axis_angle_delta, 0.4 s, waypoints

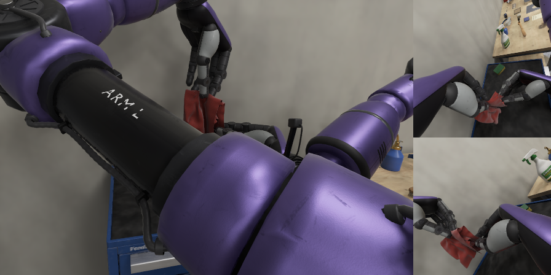R 747 252 188, 76 64 0, 64 -76 0, 0, tips 26 71 218, 37 92 221, 7 87 220, -22 88 213, -48 92 191. L 792 300 304, -11 13 -99, -63 75 17, 0, tips 26 -71 217, 37 -95 220, 7 -89 219, -22 -88 212, -49 -92 191. Camera 12 541 431, 90 -29 -32, -29 -96 5

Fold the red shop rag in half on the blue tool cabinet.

right gripper: 0.0; thumb: 0.3 2.7 -1.0; index: -0.2 -1.6 -0.6; middle: 0.0 -0.6 -0.3; ring: 0.0 0.1 0.0; little: 0.0 0.0 0.0
left position: 0.0 0.0 0.0; thumb: 0.2 -2.4 -0.9; index: -0.1 1.4 -0.6; middle: 0.1 0.7 -0.4; ring: 0.0 0.0 0.0
